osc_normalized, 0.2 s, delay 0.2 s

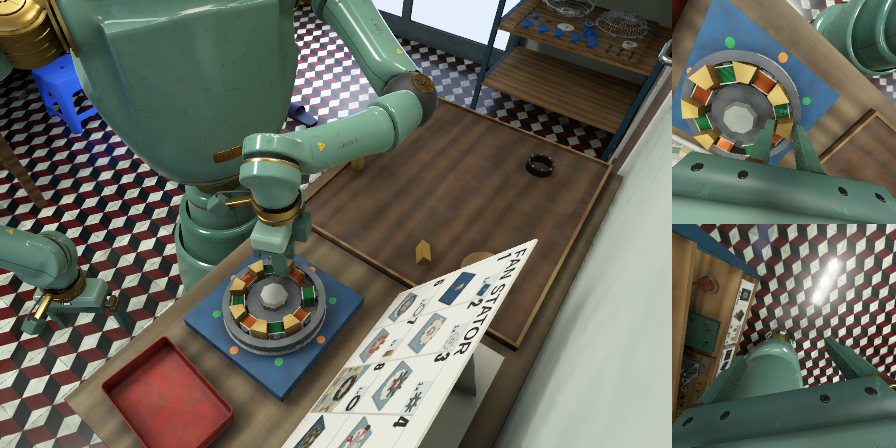R 250 -350 686, 0 0 -100, -49 -87 0, 108. L 440 -9 894, 0 1 -100, -74 67 1, 27. Base. Camera 863 -155 1491, -57 33 -75, 48 88 1

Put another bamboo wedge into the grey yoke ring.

[0.000, 0.000, 0.000, 0.000, 0.000, 0.000, -0.96, 0.003, 0.003, 0.050, 0.000, 0.000, 0.000, 0.51, 0.000, 0.000, 0.000]
